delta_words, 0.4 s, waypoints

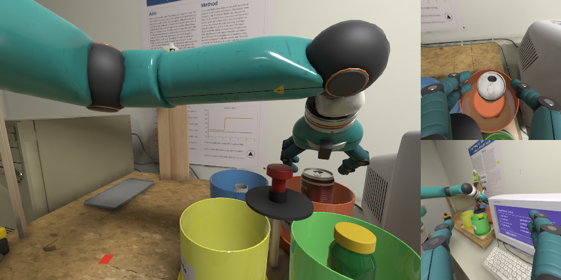R 417 -2 -79, -41 7 91, 91 13 40, 126, tips 0 -75 146, 12 74 147, -12 74 147. L 212 115 354, 33 68 65, 89 0 -46, 68, tips 0 43 146, 12 -42 147, -12 -42 147. Base. Head 33 10. Camera 302, 0 18 98, 100 0 0

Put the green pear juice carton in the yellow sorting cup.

R right 0 L left 75 up 99 away 68 tipaway 1 ccw 6 open 18t500509500i500491500m500491500 E500501
